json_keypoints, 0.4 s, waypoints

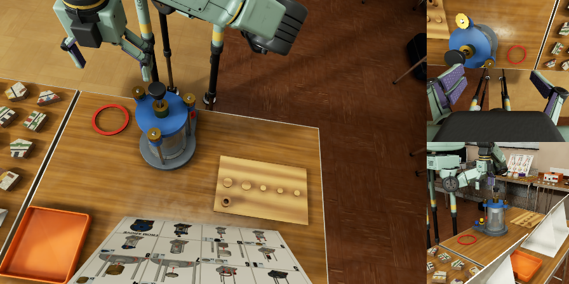R 559 -60 1064, 0 0 -100, 0 -100 0, 120. Base. Camera 884 134 1457, -43 4 -90, -8 99 8
{"arm": {"points": [559.5, -60.4, 1184.4, 559.4, 9.6, 1064.5, 559.5, -130.3, 1064.4]}, "base": [0.0, 0.0, 0.000]}

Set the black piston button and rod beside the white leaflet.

{"arm": {"points": [574.1, -13.4, 1194.1, 574.0, 38.2, 1074.1, 574.1, -65.1, 1074.1]}, "base": [0.4, -0.1, 0.000]}
